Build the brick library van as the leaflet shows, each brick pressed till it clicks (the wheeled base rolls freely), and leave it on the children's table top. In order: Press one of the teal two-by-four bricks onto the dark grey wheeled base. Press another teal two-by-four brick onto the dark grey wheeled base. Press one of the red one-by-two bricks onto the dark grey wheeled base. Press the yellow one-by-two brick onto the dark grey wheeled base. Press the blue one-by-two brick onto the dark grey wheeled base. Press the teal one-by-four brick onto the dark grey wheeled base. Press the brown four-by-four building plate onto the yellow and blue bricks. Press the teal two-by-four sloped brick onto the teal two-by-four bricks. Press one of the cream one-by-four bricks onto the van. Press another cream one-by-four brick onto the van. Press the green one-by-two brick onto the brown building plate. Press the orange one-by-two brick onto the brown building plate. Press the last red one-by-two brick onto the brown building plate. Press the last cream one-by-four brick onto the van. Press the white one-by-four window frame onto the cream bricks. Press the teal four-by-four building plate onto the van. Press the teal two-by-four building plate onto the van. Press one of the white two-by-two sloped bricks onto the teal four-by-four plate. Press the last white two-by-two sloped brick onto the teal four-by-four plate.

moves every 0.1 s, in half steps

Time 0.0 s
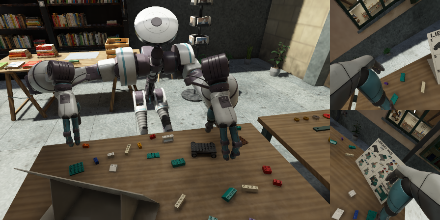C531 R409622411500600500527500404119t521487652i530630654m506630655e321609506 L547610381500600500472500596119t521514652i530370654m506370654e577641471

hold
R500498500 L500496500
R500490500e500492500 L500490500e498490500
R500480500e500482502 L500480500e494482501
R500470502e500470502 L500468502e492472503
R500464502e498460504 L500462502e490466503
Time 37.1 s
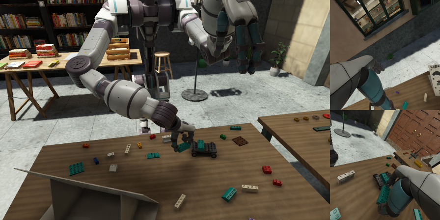C531 R523654427500600499581500559036t521520653i521597654m509555579e410576461 L546538380500600500473500596119t521514652i530370654m506370654e561559487

R548498547502426500500
R546498546502426502500
R546500550502426502500
R542500550500430502500e600488499
R540500546500438502500e592484501
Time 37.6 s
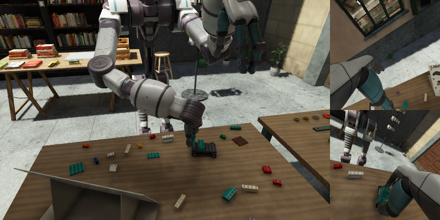C531 R533654437501600500536499593036t521520653i521597654m509555579e434575460 L546538380500600500473500596119t521514652i530370654m506370654e561559487

R533502535500452502500
R522516522502468502500
R511526511500482502500
R506528505
R502522502
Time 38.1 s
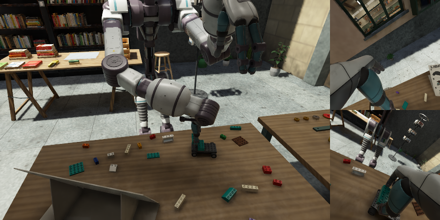C531 R539658444500600500505500600036t521520653i521597654m509555579e447575461 L546538380500600500473500596119t521514652i530370654m506370654e561559487

hold
hold
hold
hold
R500502500
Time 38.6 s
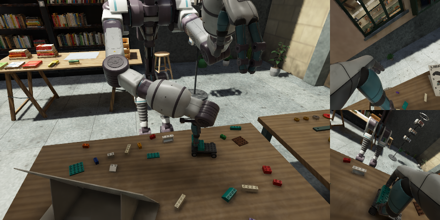C531 R539659444500600500505500600036t521520653i521597654m509555579e447576462 L546538380500600500473500596119t521514652i530370654m506370654e561559487

hold
hold
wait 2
R500508500500506500500
R500516500500510500500
R500524500
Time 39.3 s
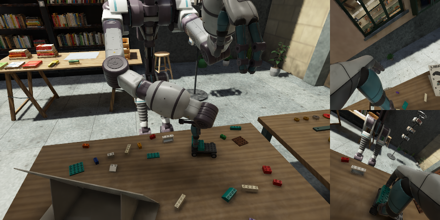C531 R539661444499600500510500600036t521520653i521597654m509555579e447577462 L546538380500600500473500596119t521514652i530370654m506370654e561559487

R500526498
R500524498
R500518500
R502510500
R502508498 L500500500
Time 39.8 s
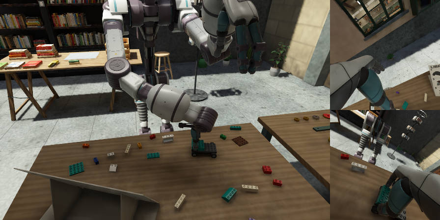C531 R540666444500600500510500600036t521520653i521597654m509555579e448579463 L546538380500600500473500596119t521514652i530370654m506370654e561559487

hold
hold
hold
R500500500
R500504502
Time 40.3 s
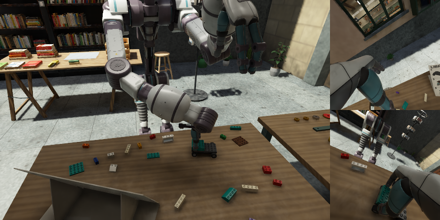C531 R540666443500600500510500600036t521520653i521597654m509555579e449579464 L546538380500600500473500596119t521514652i530370654m506370654e561559487

R502506502
R502504502
R500506504
R499506506
R499506506
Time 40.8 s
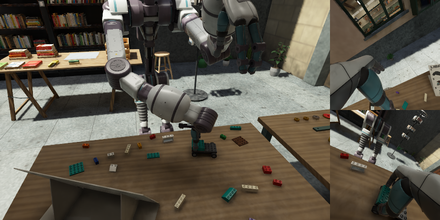C531 R540667444500600500510500600036t521520653i521597654m509555579e448580464 L546538380500600500473500596119t521514652i530370654m506370654e561559488

R500508502
R500506498
hold
R500508496
R498510496
